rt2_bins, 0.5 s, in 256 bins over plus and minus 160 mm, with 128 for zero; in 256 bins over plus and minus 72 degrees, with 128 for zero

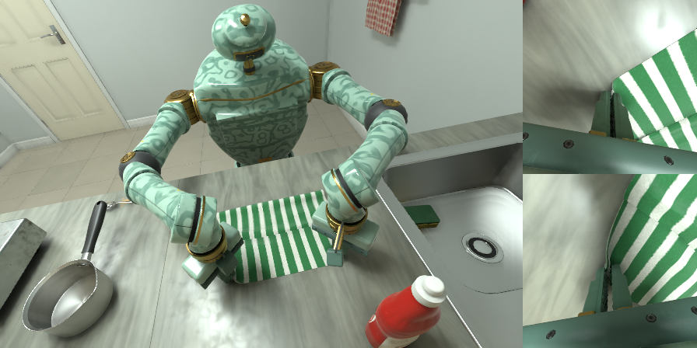R 698 -140 813, 0 1 -100, -71 70 0, 8. L 696 112 814, 1 1 -100, -71 -70 -2, 3. Camera 929 -21 1312, -72 -1 -69, 13 98 -14

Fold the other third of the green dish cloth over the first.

0 118 130 146 128 128 144 249 118 126 145 128 129 112 247
